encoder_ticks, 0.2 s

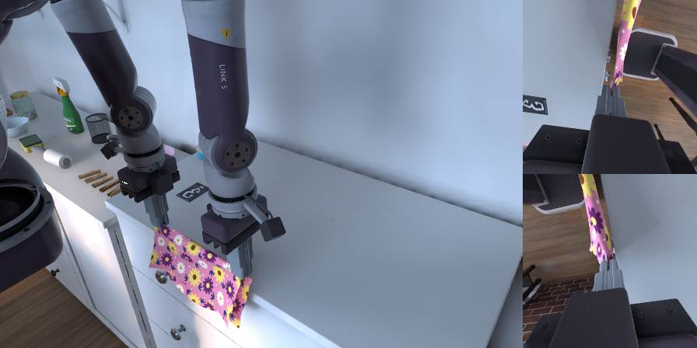R joints 20 34 30 116 5 -1 -114, 324 -288 63, 0 0 -100, 100 -1 0, 2. L joints -45 44 21 100 1 15 -46, 323 -76 64, -1 0 -100, -100 0 1, 2. Torso joints 915. Camera 4 -630 519, 64 57 -52, 64 -77 -5
2278,2436,2390,3372,2100,2040,749,2,1538,2545,2284,3191,2063,2222,1521,2,915

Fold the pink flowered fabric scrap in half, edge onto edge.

2247,2496,2349,3293,2025,2094,853,0,1584,2604,2260,3112,2056,2261,1483,5,915
